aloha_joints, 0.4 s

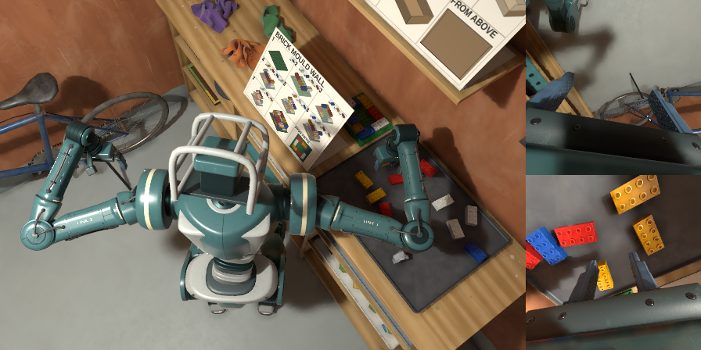R joints 78 112 -67 117 100 -98 -13, 252 -508 80, 1 1 -100, -33 94 1, 46. L joints 90 115 -62 135 110 -109 23, 200 424 118, 0 0 -100, 0 100 0, 110. Torso joints 257. Base. Camera -377 -117 1320, 42 2 -91, 4 -100 0
[1.566, 2.014, -1.087, 2.356, 1.923, -1.898, 0.401, 1.00, 1.369, 1.957, -1.172, 2.037, 1.746, -1.712, -0.226, 0.41, 0.257, 0.000, 0.000, 0.000]

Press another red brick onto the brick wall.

[1.566, 2.013, -1.084, 2.356, 1.925, -1.900, 0.402, 1.00, 1.416, 2.321, -1.232, 2.192, 1.798, -1.687, -0.317, 0.41, 0.256, 0.000, 0.000, 0.000]
